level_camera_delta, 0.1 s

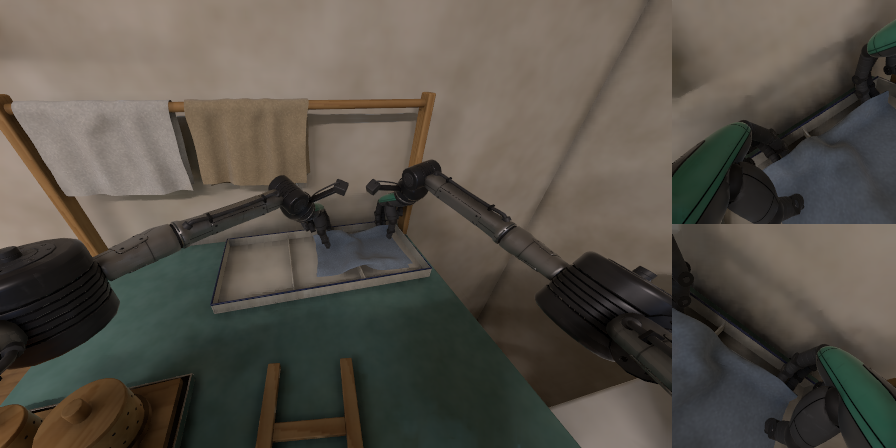R 147 388 572, 1 100 -5, -23 5 97, 41, tips 15 20 124, 23 76 126, 6 75 125, -10 41 63, -22 39 56. L -21 388 529, 31 95 2, 5 0 -100, 40, tips 15 -20 125, 24 -74 125, 7 -76 126, -10 -41 63, -21 -39 57. Base. Head -6 26. Camera 424, 1 54 84, 100 -1 0

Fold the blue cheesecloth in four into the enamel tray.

R500500500500500500512t500493500i500505500m500505500r500500502l500500502 L500500500500500500512t500507500i500495500m500496500r500500502l500500502 B500500500
